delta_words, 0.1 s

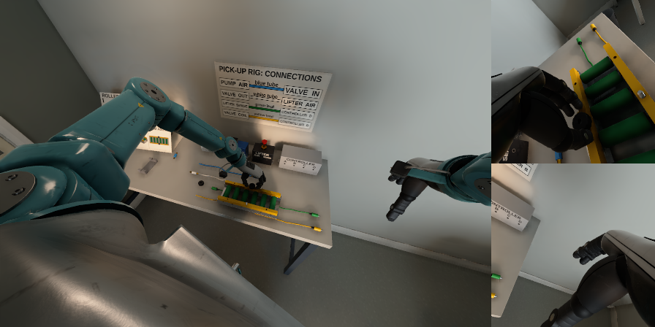R 336 319 199, 0 100 0, 57 0 82, 96, tips 15 -12 123, 21 106 124, 4 106 125. L 31 591 423, -1 100 0, -100 -1 8, 32, tips 16 -23 125, 24 -70 125, 6 -70 125. Base. Head 35 47. Camera 666, 0 73 68, 100 0 0

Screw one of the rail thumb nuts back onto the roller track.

R right 1 L right 2 up 1 ccw 22 open 3t499501499i500498500m500499500 B500500500
